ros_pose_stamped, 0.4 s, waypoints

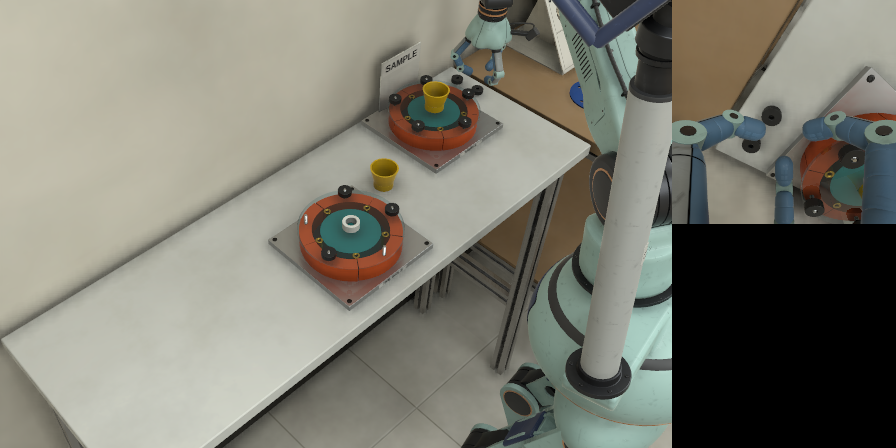R 447 -396 900, 0 1 -100, 4 100 1, 39, tips 0 -27 133, 23 14 132, -24 14 132. Base. Camera -186 945 1932, 42 -55 -72, -79 -61 1
pose: {position: {x: 0.4475, y: -0.3963, z: 0.9005}, orientation: {x: -0.020, y: -1.000, z: -0.003, w: 0.001}}
gripper: {position: 0.0386}
thumb: {thumb_x: 0.0000, thumb_y: -0.0272, thumb_z: 0.1325}
index: {index_x: 0.0235, index_y: 0.0138, index_z: 0.1322}
middle: {middle_x: -0.0237, middle_y: 0.0139, middle_z: 0.1325}
base: {forward: 0.0000, left: 0.0000, turn_left: 0.000}

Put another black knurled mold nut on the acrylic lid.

pose: {position: {x: 0.4587, y: -0.4088, z: 0.8711}, orientation: {x: 0.007, y: -1.000, z: 0.000, w: 0.000}}
gripper: {position: 0.0383}
thumb: {thumb_x: 0.0000, thumb_y: -0.0271, thumb_z: 0.1325}
index: {index_x: 0.0230, index_y: 0.0139, index_z: 0.1321}
middle: {middle_x: -0.0238, middle_y: 0.0135, middle_z: 0.1325}
base: {forward: 0.0000, left: 0.0002, turn_left: 0.000}
